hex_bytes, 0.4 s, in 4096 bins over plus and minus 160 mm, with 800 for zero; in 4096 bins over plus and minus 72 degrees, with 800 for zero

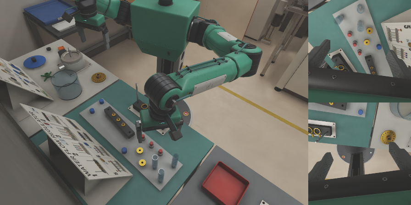R -240 467 742, 0 100 0, -91 0 42, 110. L 25 557 344, -1 100 1, -98 -1 -21, 110. Camera 826, 2 75 66, 100 -2 0

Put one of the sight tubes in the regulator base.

8008008008008008000007F2826AA980D8196248F5
